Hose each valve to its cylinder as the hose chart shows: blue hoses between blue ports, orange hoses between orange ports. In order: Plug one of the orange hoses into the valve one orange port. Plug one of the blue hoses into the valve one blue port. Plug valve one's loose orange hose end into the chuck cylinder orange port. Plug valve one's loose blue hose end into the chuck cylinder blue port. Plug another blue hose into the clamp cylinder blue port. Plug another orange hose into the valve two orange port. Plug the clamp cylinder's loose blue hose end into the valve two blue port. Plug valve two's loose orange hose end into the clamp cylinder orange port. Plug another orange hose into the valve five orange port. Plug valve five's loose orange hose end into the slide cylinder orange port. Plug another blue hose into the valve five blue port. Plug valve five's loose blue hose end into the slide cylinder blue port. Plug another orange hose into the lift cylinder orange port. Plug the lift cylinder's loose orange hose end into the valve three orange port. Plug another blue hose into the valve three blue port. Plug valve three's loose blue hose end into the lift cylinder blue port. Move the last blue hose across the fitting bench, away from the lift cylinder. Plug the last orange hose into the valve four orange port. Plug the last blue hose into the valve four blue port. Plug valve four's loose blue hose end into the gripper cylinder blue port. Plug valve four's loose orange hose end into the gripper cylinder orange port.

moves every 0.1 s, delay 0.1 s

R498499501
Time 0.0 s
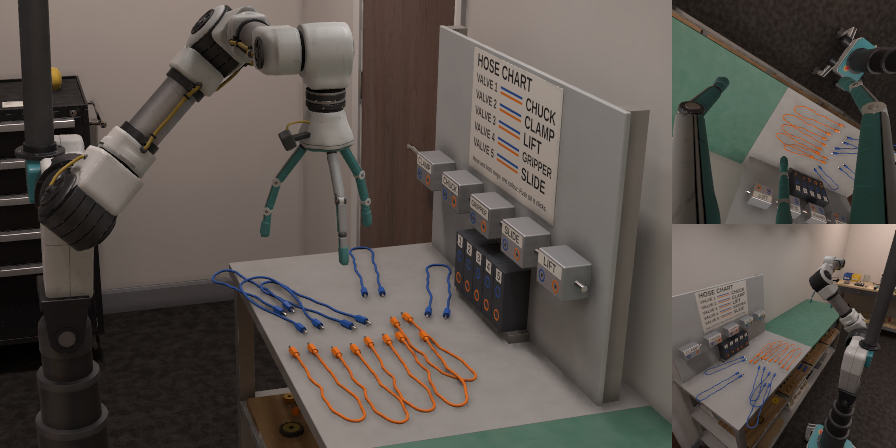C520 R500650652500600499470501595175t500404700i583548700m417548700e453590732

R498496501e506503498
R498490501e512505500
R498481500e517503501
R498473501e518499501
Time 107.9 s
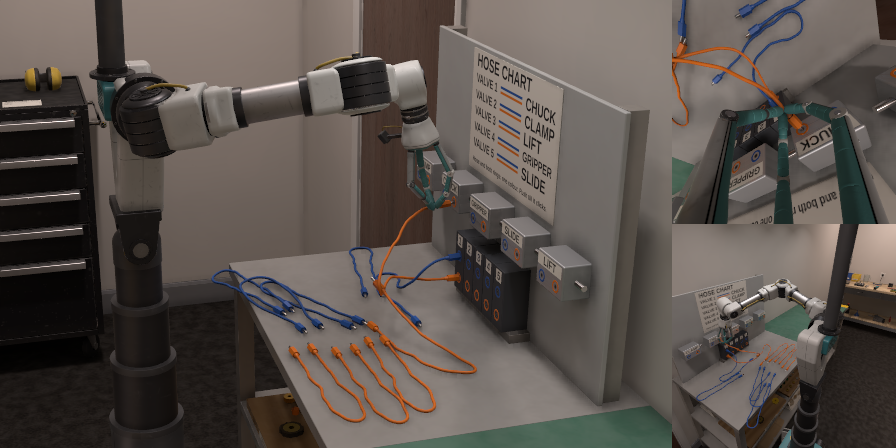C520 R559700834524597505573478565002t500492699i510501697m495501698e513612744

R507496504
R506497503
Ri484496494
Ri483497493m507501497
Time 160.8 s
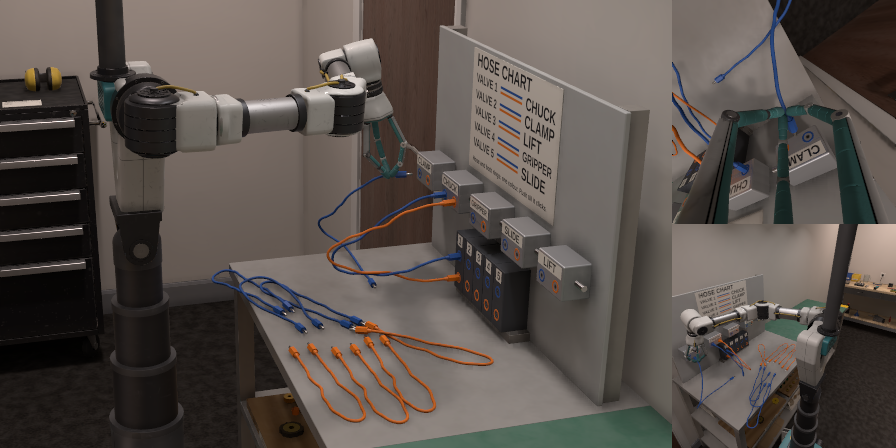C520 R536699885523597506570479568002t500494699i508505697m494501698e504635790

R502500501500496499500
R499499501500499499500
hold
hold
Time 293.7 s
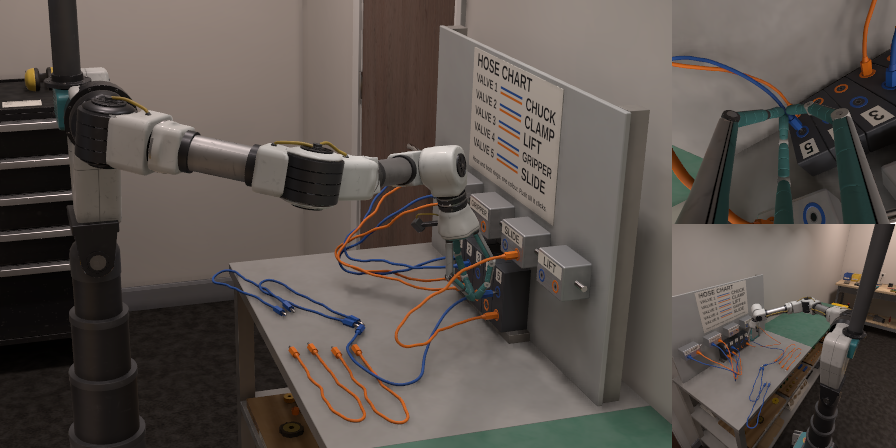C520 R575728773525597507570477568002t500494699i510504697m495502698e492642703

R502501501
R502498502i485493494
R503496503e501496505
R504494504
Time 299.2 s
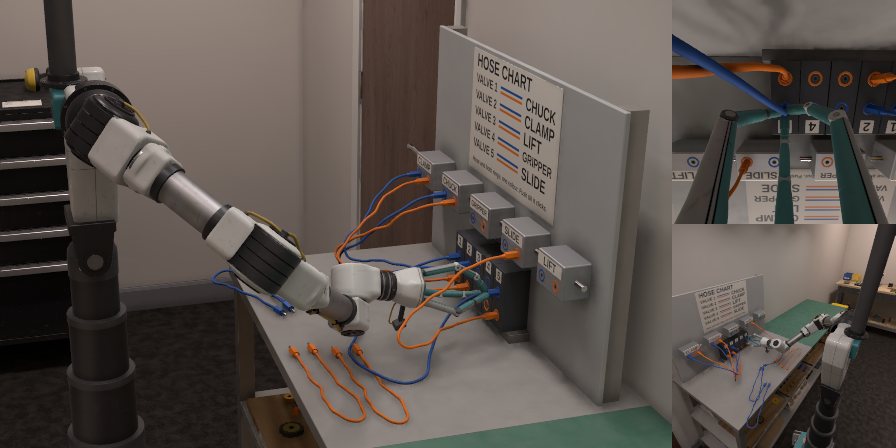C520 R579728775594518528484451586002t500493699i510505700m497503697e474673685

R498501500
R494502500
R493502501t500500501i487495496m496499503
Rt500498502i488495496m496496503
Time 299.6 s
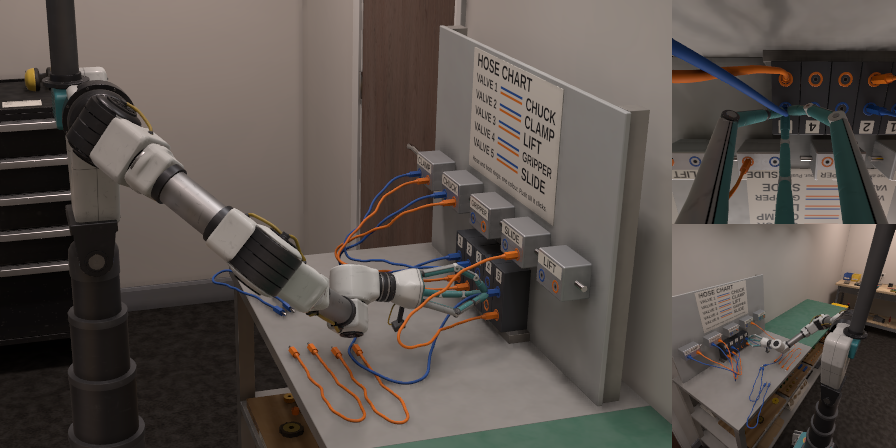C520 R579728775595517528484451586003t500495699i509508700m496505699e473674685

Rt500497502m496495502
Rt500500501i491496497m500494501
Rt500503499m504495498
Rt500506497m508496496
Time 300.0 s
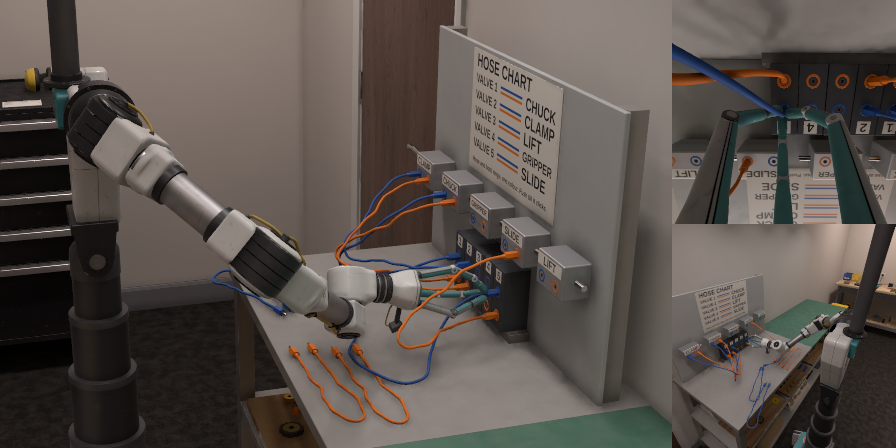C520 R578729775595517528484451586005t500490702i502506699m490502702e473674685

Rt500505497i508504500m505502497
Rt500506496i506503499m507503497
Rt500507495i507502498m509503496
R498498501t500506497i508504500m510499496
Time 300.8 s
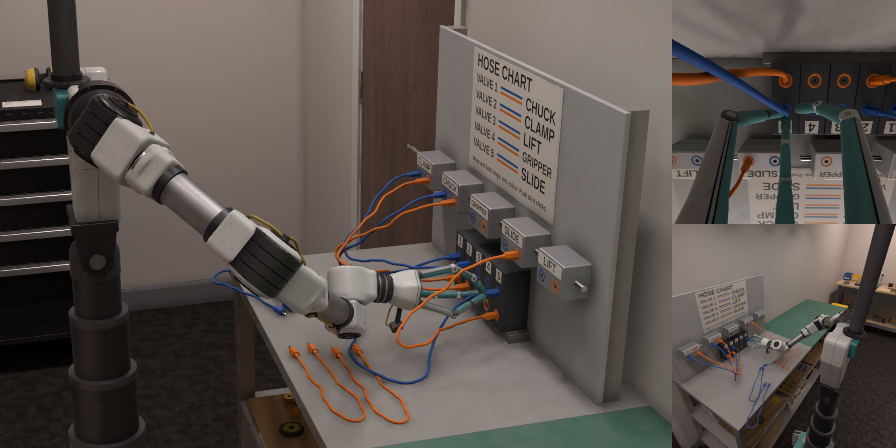C520 R578728775595517527484451586012t500494699i519516699m496505699e473674684

Rt500499502m504488499
Rt500501501m503490499
Rt500503499m502495499
Ri501499500m501501499
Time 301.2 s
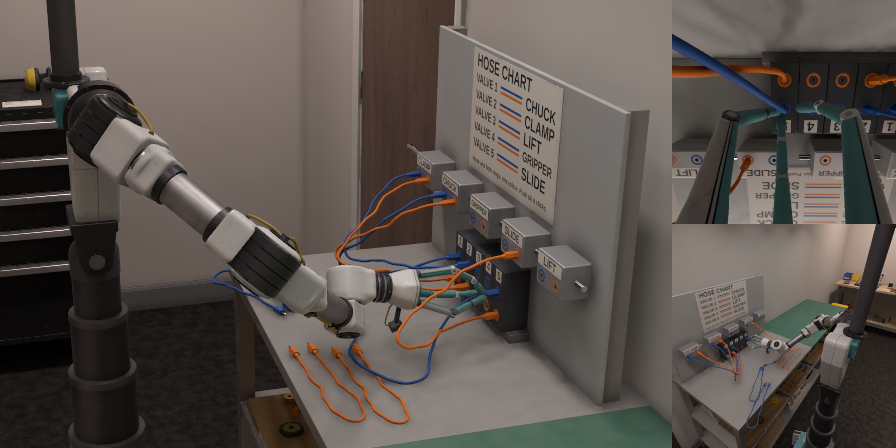C520 R578728775595517528484451586015t500490702i520516700m495498700e473674684

Rt500503498i502498500m500504499
Ri502498500m500504499
Ri502498500m501503500
Ri501499500m502504500
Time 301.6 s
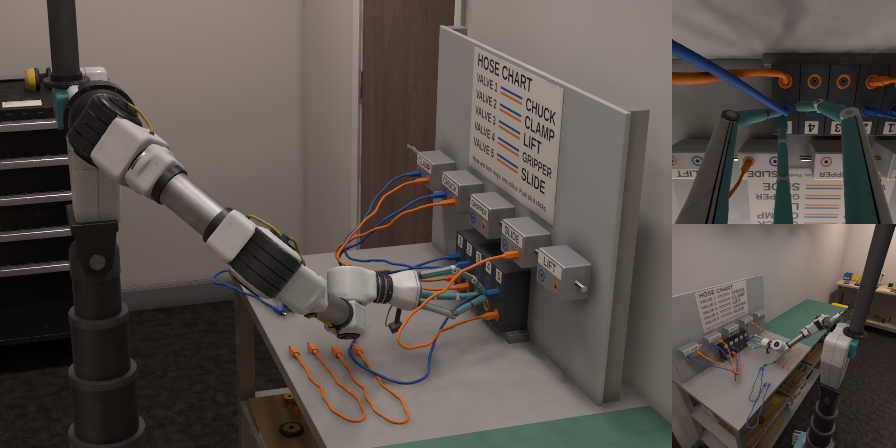C520 R578729775595517527484451586014t500492700i522514700m493501699e473674684

Rm503505501
R499497501500499500500m503506501
R498495500501499500500m504507501e501494496
R496489498
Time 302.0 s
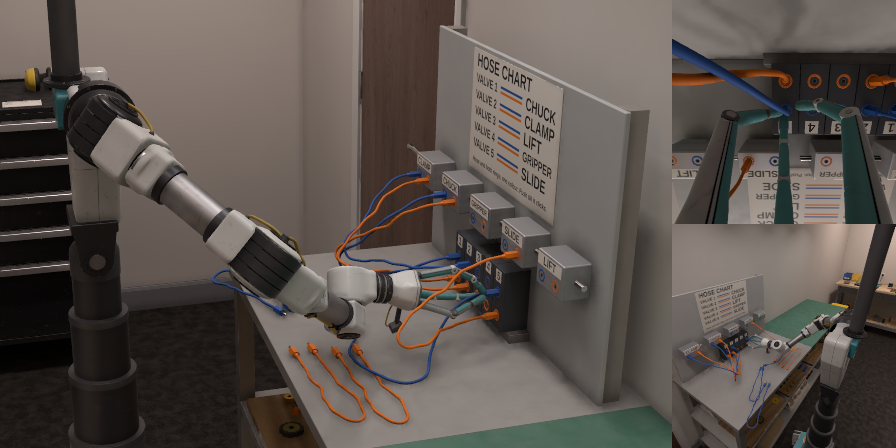C520 R578729775594517528484451586014t500493700i522514700m494505700e473674684

R493483496500499501500m502501500
R488473496499499506500m498496500
R483466498497498513500m497495499
R476464503494496522500m498496499e501455472
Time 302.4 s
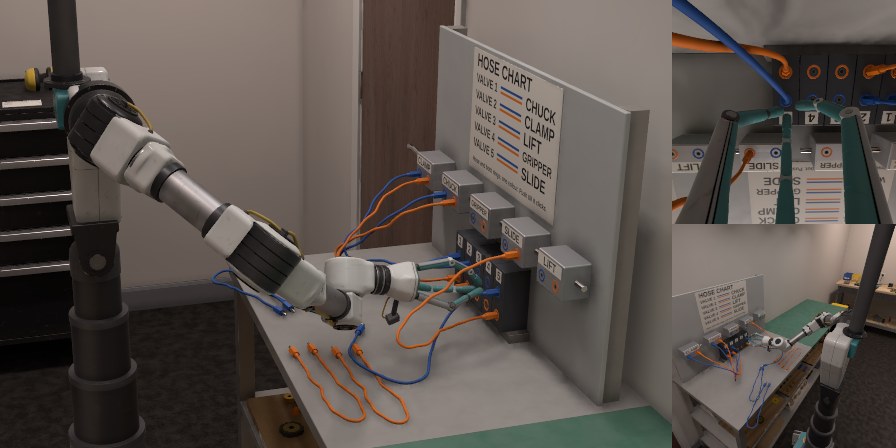C520 R575723774593521529485450585014t500493700i522514700m496506700e473670681

R469469507490491529500e504445475
R460480510486484530500e503442477
R454492510484476528500e501444481
R449502507483469524500e497445481
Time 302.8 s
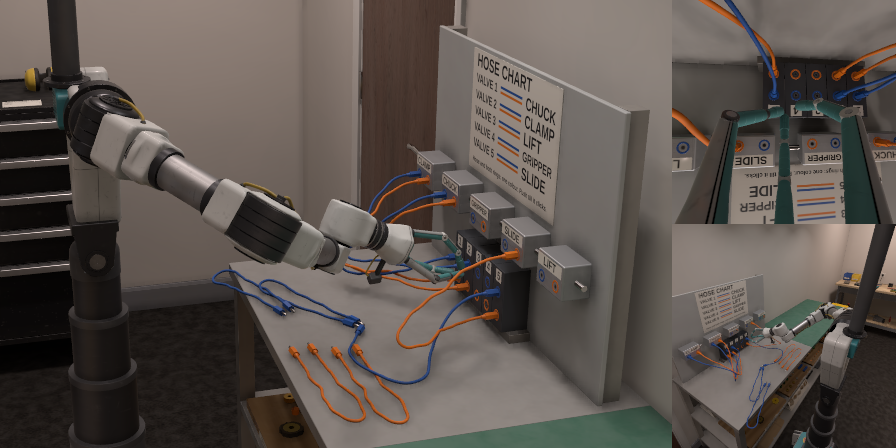C520 R564716776578552535489457590014t500493700i523514700m495504699e474654672

R448507505484465520500e498447487
R448511502486467519500
R449513499488471519500e503456499
R450516496488480521500e505469504
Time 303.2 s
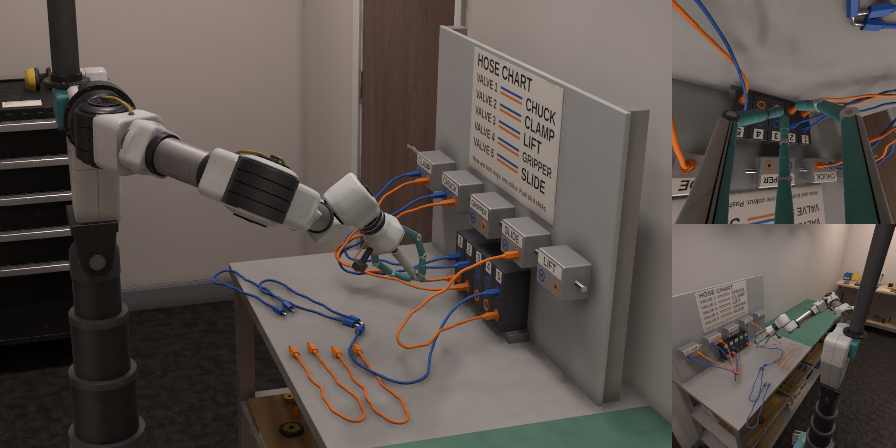C520 R545720778546575547463468587014t500493700i523514700m495504699e473636667

R450519495488488522500e507477509
R452524494487497522500
R456527493487504521500
R464529493487508518500
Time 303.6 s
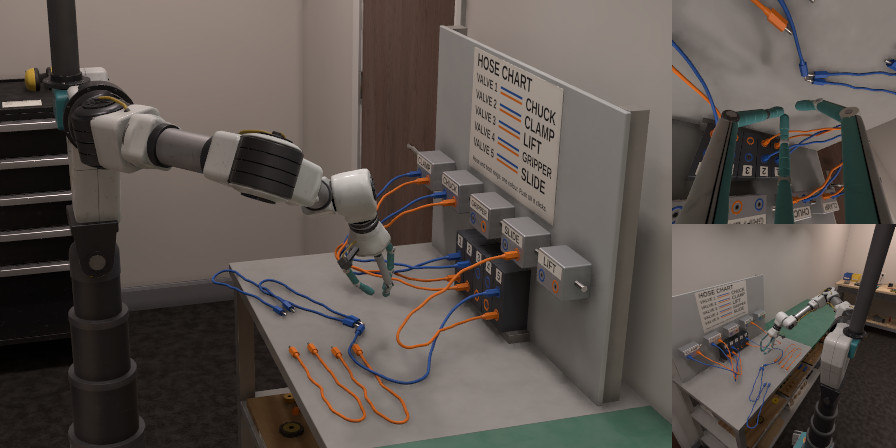C520 R527729776520589541459469586014t500493700i523514700m495504699e475628670

R473529494489509514500
R483525497491507509500
R492518499494505505500
R496510500e502513503
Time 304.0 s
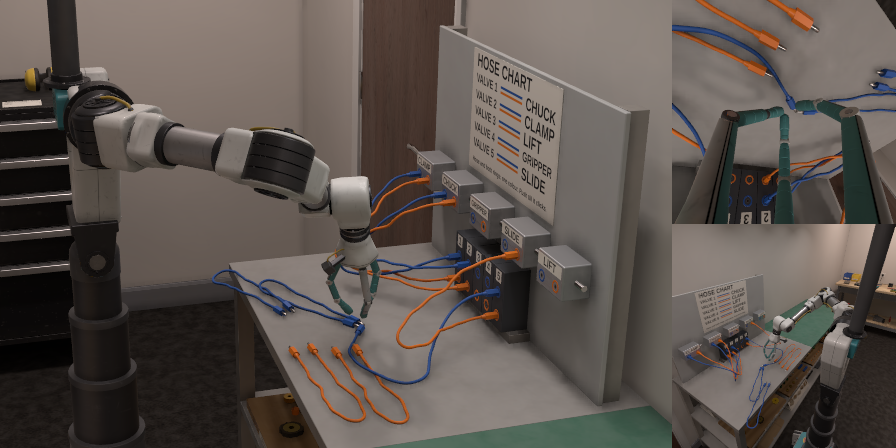C520 R517739773508595529472474593014t500493700i523514700m495504699e480628676

R498504500499501501500
hold
hold
hold
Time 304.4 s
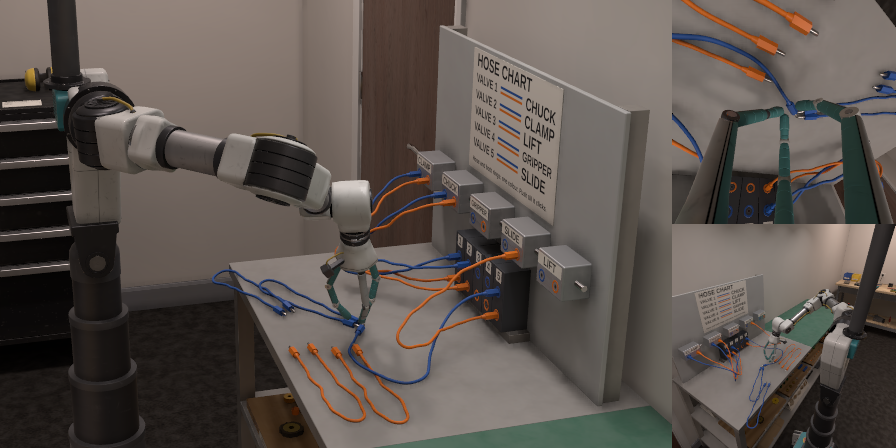C520 R517741773507596527474475593014t500493700i523514700m495504699e480631677

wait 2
R499504501499501500500
R499509502
R499517503499503500500
R499521503
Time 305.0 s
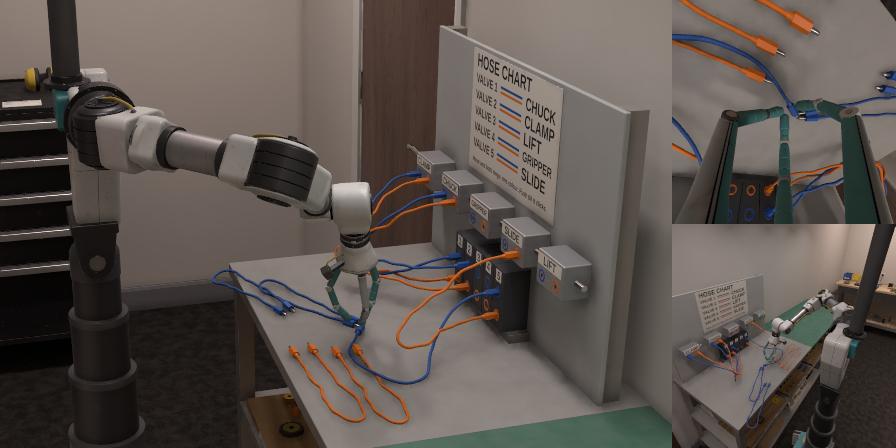C520 R517743773507596526475476594014t500493700i523514700m495504699e481632677

R499522502500503500500
R498518502
R498513501
R498509501
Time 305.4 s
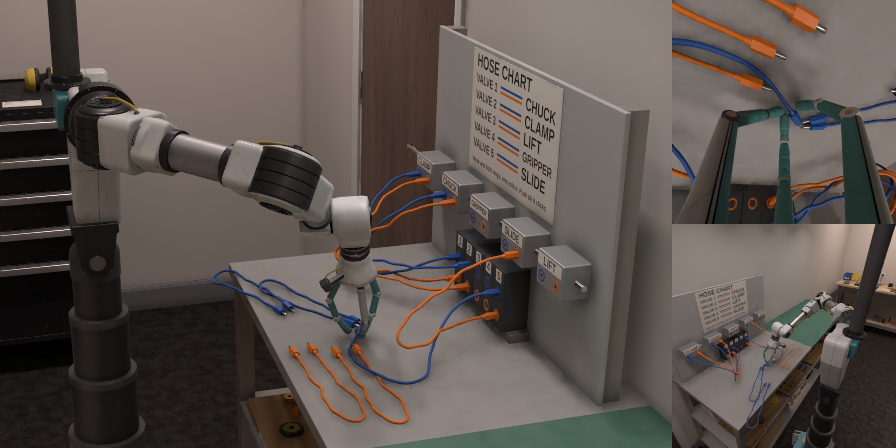C520 R517750774508596526478476595014t500493700i523514700m495504699e482636679

hold
hold
R499502501t500498501
Rt500497502
Rt500496503
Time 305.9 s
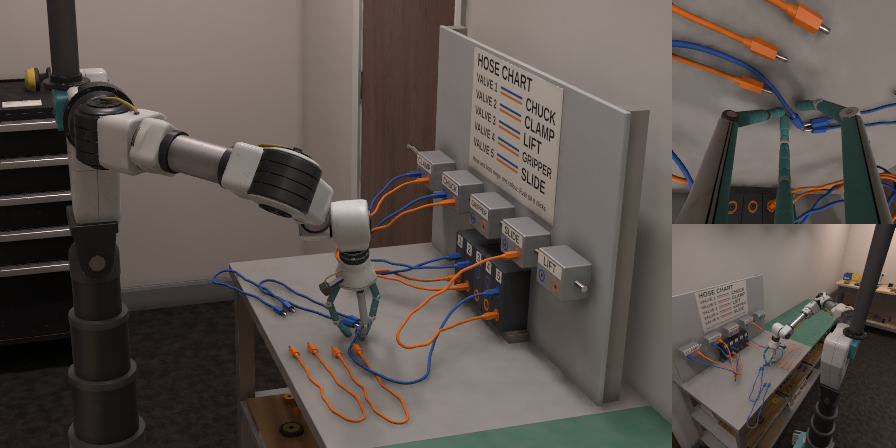C520 R517751774508596526478476595013t500495699i523514700m495504699e482637680

Rt500499501i491494500m505496496
Rt500503499i485491496
Rt500507496i485491495
Rt500509495i485491494
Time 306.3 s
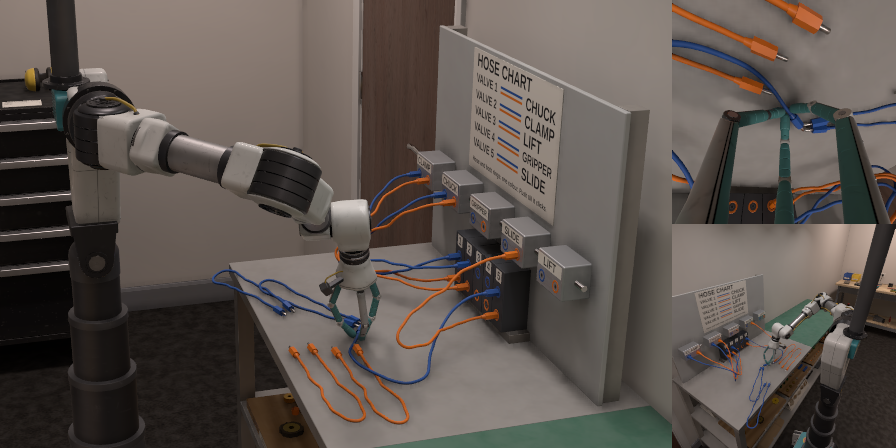C520 R517751774508596526478476595004t500496699i512508698m496504698e482637680

Rt500511495i486491494
Rt500510497
Rt500505499i486491494
Rt500503500
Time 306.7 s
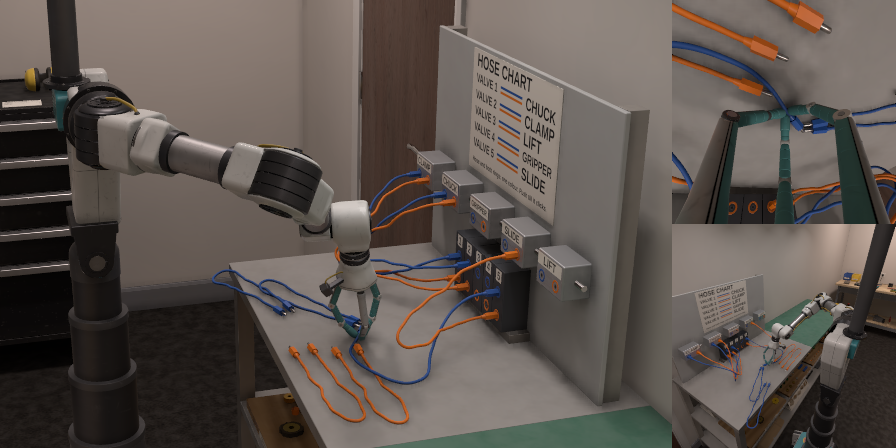C520 R517752774508596526478476595002t500497698i511508697m495505697e482637680

Rt500504500
Rt500506499
Rt500508499
Rt500509498
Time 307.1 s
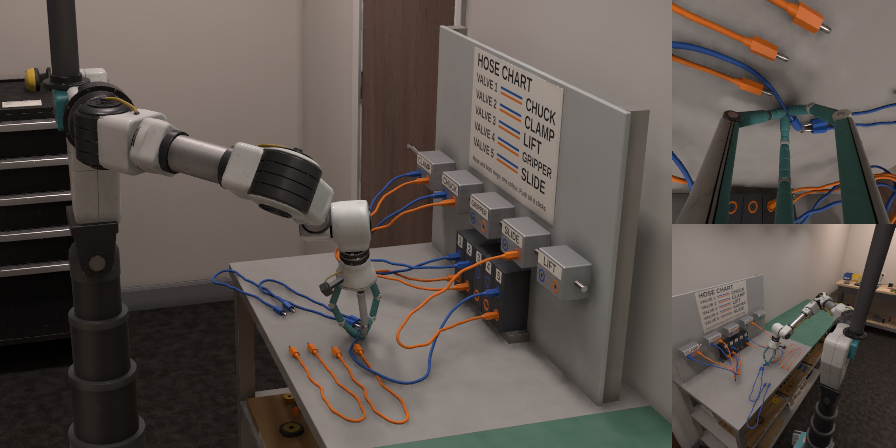C520 R517752774508596526478476595002t500497698i511508697m495505697e482637680

Rt500510497
Rt500510496
Rt500510495
Rt500509495
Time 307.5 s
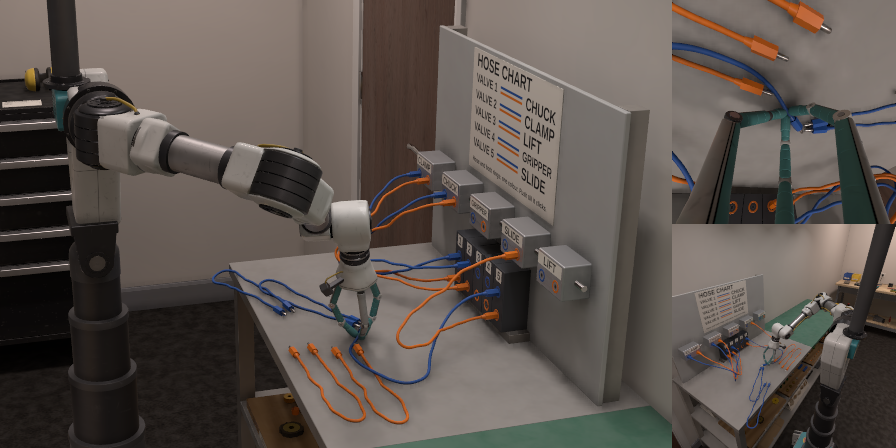C520 R517752774508596526478476595002t500498698i510509698m495506698e482637680

R498500502t500507496
R497496502500501500500t500503498
R497491502t500502499
R496481502500502500500t500502500m505496499
R496472503500503499500e497485494
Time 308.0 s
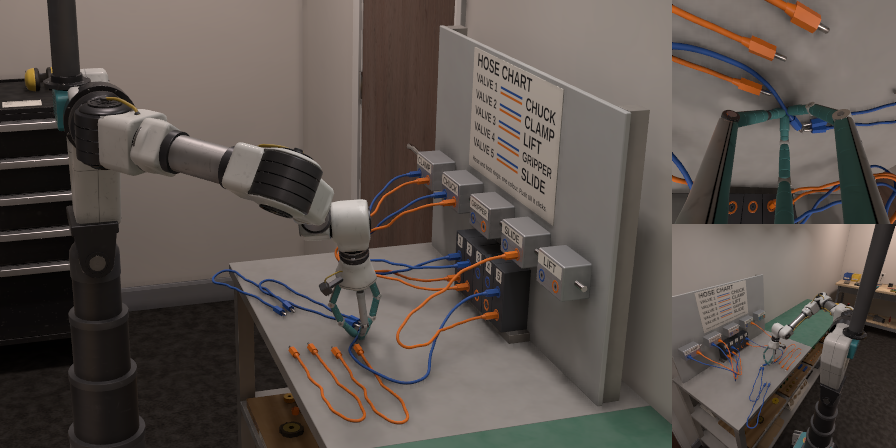C520 R517751774508596526478476595002t500496698i510507697m495504697e482637680

R498463503500505499500i486492494
R502456503499508500500i486492494
R509448502499512501500i486492494
R516442502500516501500
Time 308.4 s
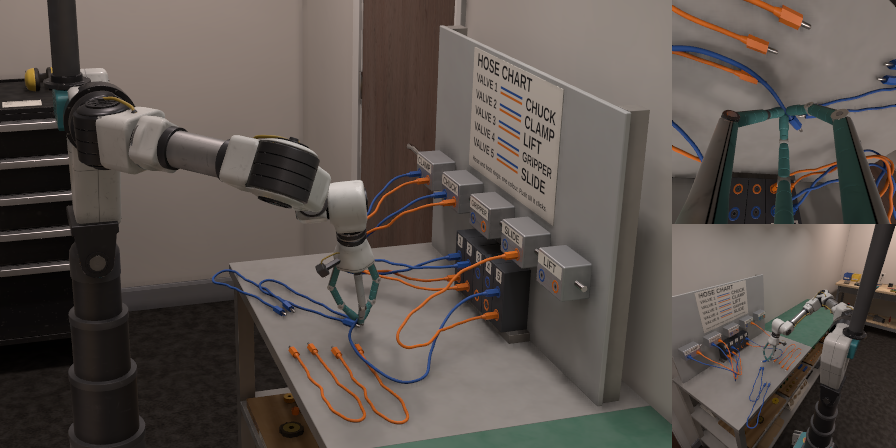C520 R517740775510596526483476596002t500495699i509505697m495503698e481631678

R521438502500518500500
R525438500500520500500e497472499
R532442497499520500500
R539448494499521500500
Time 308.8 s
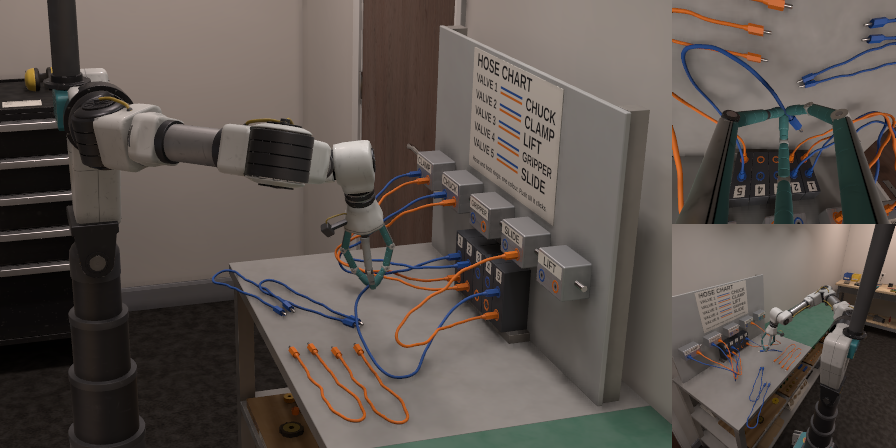C520 R524720775515596523503476597001t500494699i509505697m495502698e480623677

R547455491499520500500
R553461489500520500500
R556467487500521500500
R557473487500521500500e508491517
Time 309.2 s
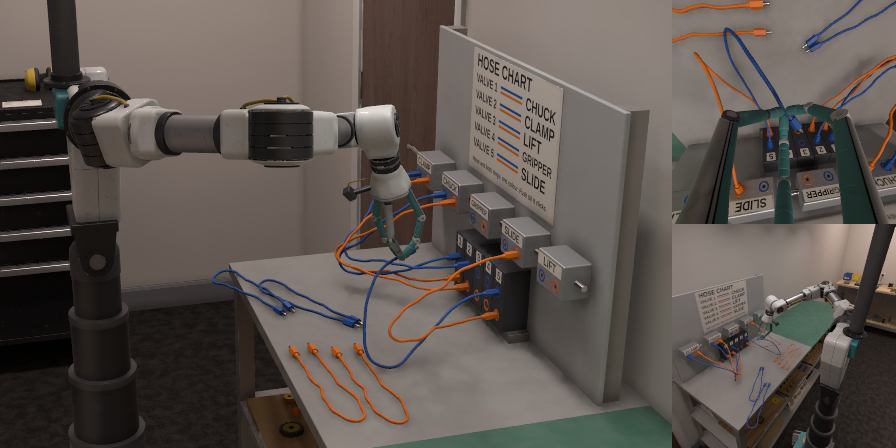C520 R540704771520596519527477594001t500494699i509504697m495502698e481616679

R555482489499521499500e511492523
R552491491499520499500e513497526
R545499496499520499500e513501527
R537504501500518499500e513504527
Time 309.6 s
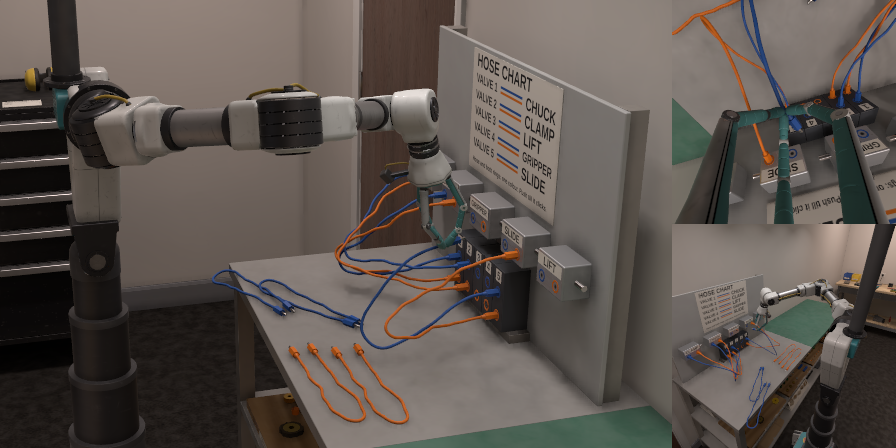C520 R560697767523596513549477584001t500494699i509504697m495502698e484613687

R526505504500515499500
R517504505500511499500
R508501504
R502500502
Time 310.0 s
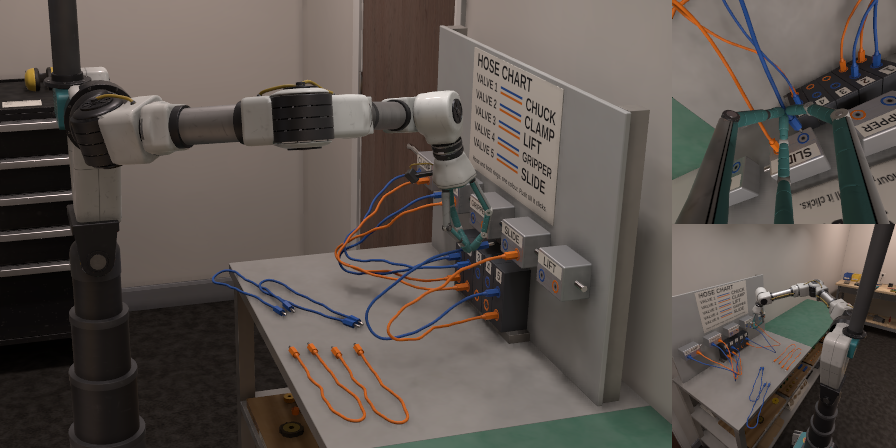C520 R571699767525596508564477573001t500494699i509504697m495502698e488614695

hold
hold
hold
hold
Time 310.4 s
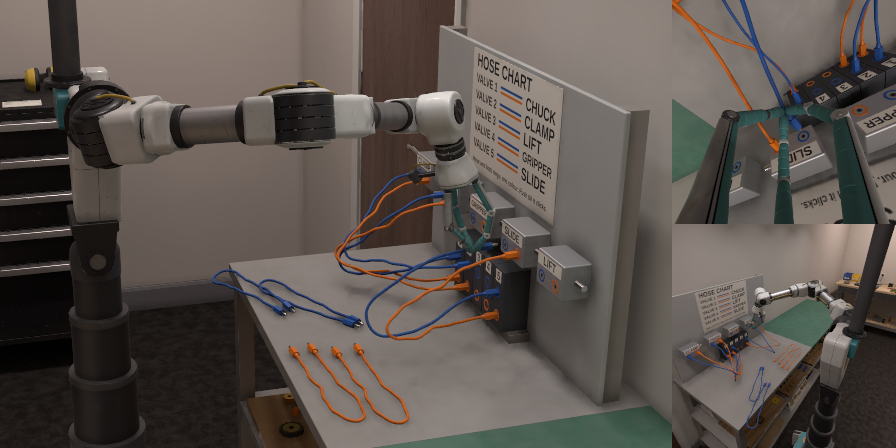C520 R572699767526596508565476572001t500494699i509504697m495502698e489614696

hold
hold
hold
hold
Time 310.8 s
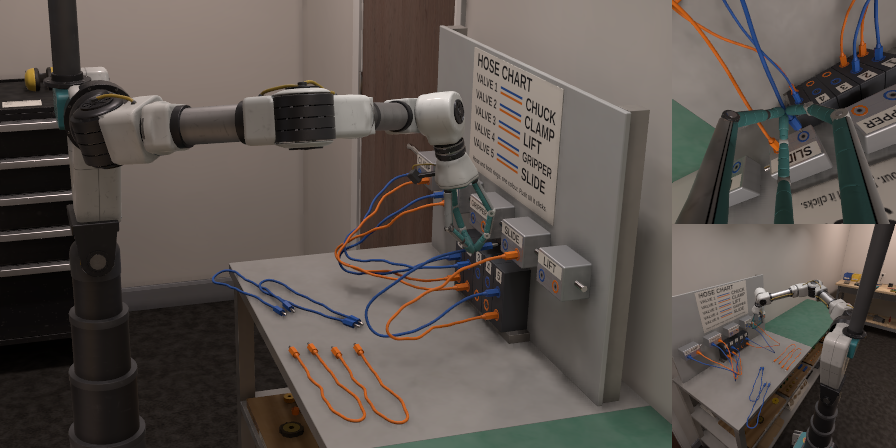C520 R572699767526596508565476572001t500494699i509504697m495502698e489614696

R502498502
R506498502500501501500
R508498503
R508498504499501502500
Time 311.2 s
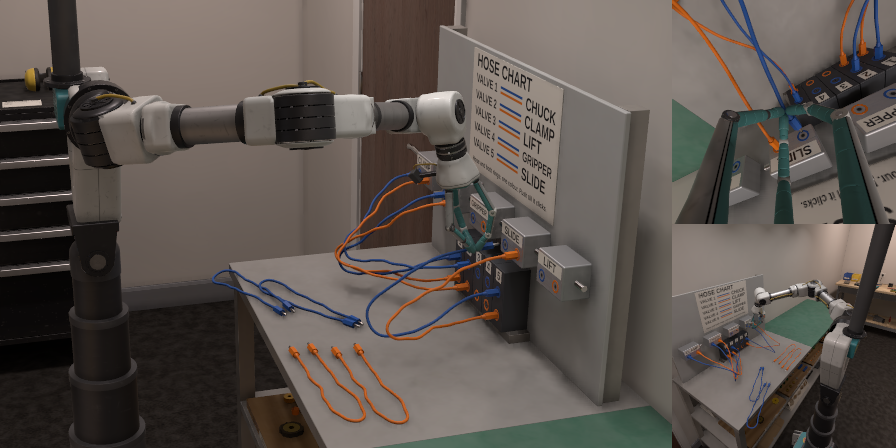C520 R573699767526596508566476572001t500494699i509504697m495502698e489614697

R505498503
hold
hold
hold
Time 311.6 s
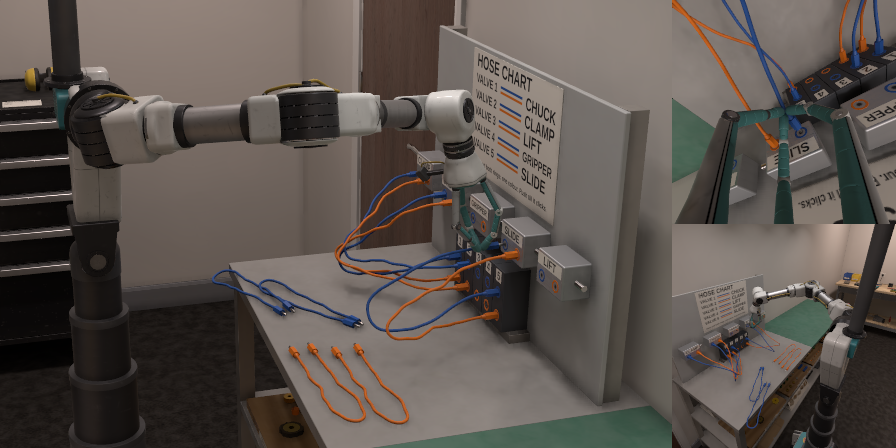C520 R576699768524597507567478571001t500494699i509504697m495502698e490615701

hold
hold
hold
hold
hold
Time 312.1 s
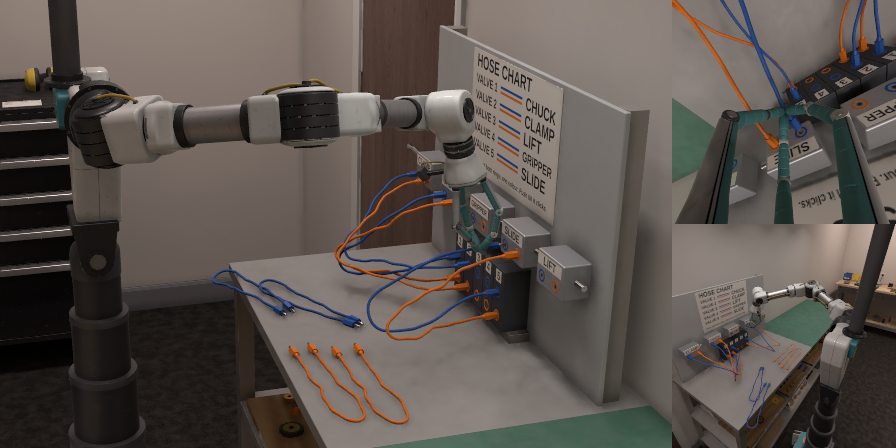C520 R576699768524597507567478571001t500494699i509504697m495502698e490615701

hold
hold
R500499500
R501500500
R501501500
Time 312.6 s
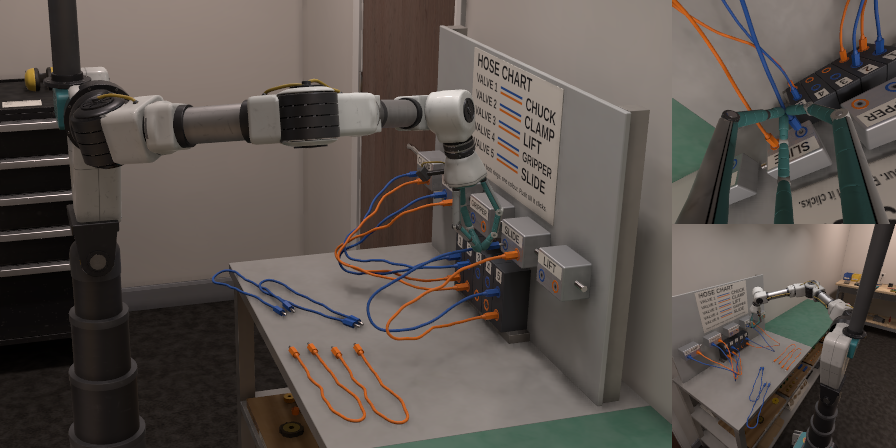C520 R576699768524597507567478571001t500494699i509504697m495502698e490615701

R501501501
R501501501
R502500501
R502499502
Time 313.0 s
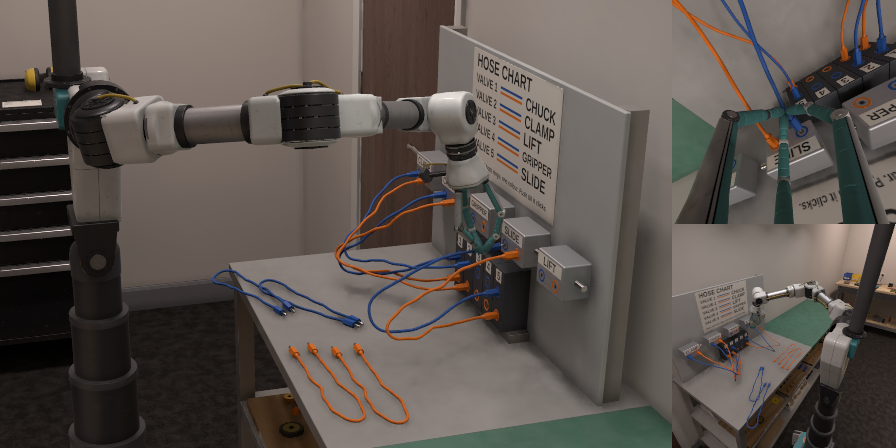C520 R577700768524597507567478571001t500494699i509504697m495502698e491615701

R503496503
R503495504i485493494
R504494505
R506495506
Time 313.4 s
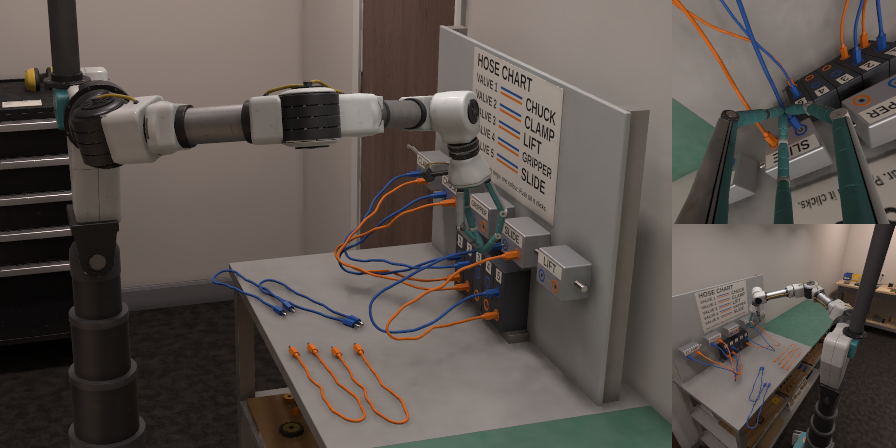C520 R578699768524597507567479571002t500493699i509503697m495501698e491616703

R507495505i484494493
hold
hold
hold
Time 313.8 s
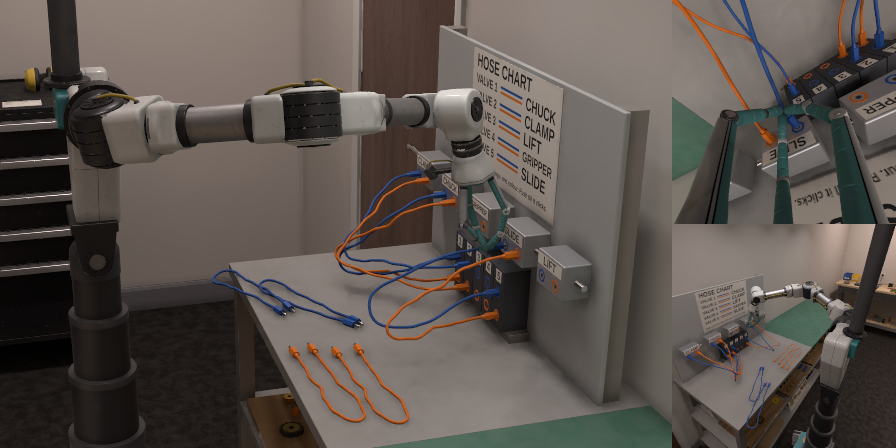C520 R579699769523597507567479571002t500491700i508501696m495500698e492616705

Ri485495494m507500498
Ri483496493m511501495
Ri482498493m514501494
Rm517502493
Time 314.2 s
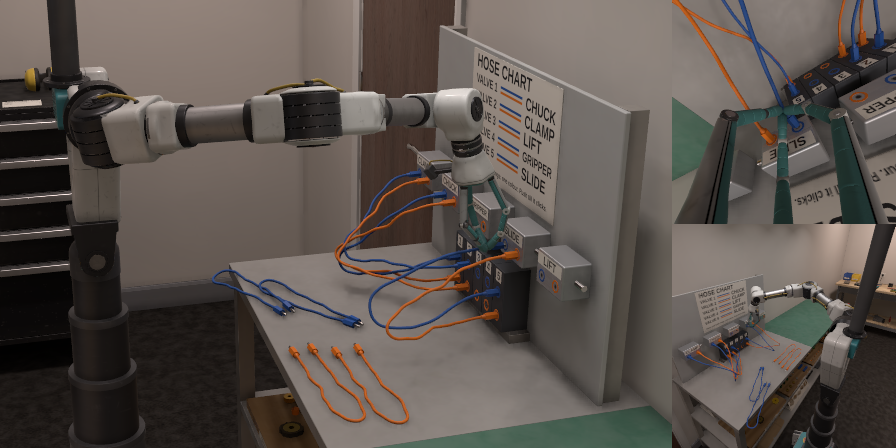C520 R579699769523597507567479571002t500491700i508501696m495500697e492616705

Rm520502492
hold
Rm520502492
hold
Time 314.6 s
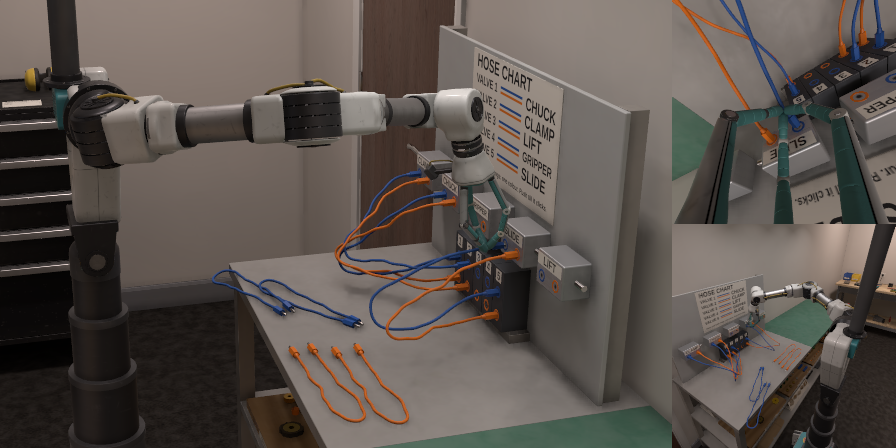C520 R579699769523597507567479571001t500491700i508502696m496501697e492616705

hold
R500499503501498493500t500493499i505507504m489508503
R497500502502495486500t500489499i508509504m485510503
R494501500503491478500t500489500i508510504m483512504e485502455
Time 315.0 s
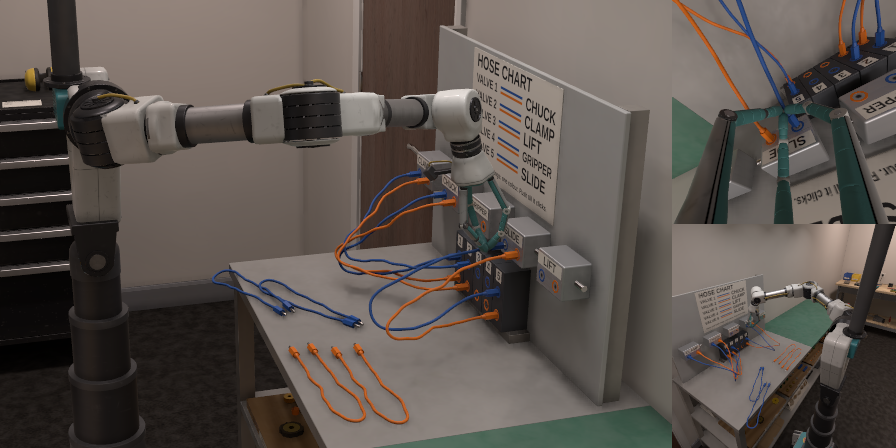C520 R580699769527596507565476572006t500488699i510505698m495501697e492616704

R490504498503489472500t500497500i504503501m484513504
R487506499503487468500i500499500m498502501
R485506500503487466500t500502500i498498499m504497499
R486506501502487466500m506496499
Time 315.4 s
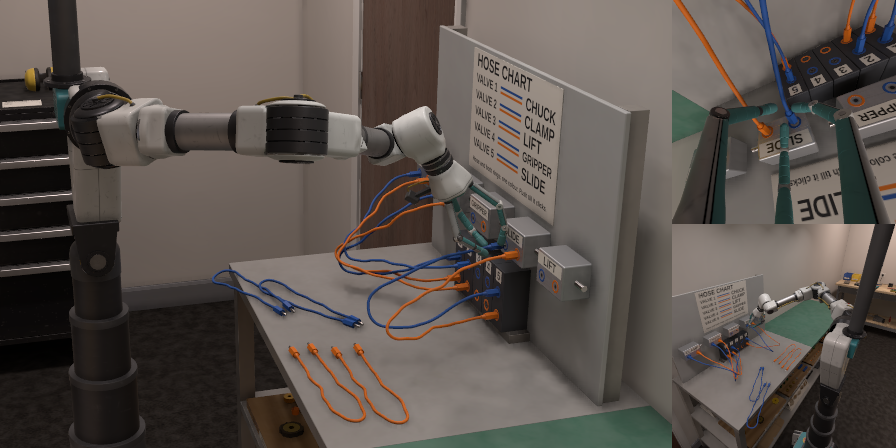C520 R580699769555582514545456578027t500482699i516510700m481512700e486618689

R488507501501488466500
R490506501499490465500
R492507500498491464500i500499500
R494507500498493463500e488547489
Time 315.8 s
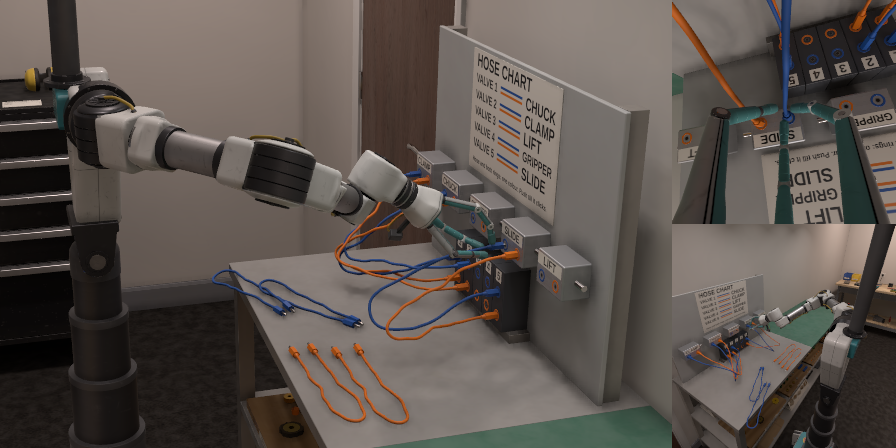C520 R578700769580555523514445582022t500483699i515509700m485509699e480632676

R495508500497494464500
R495506500497495469500
R496505501498496475500
R497502500499498484500
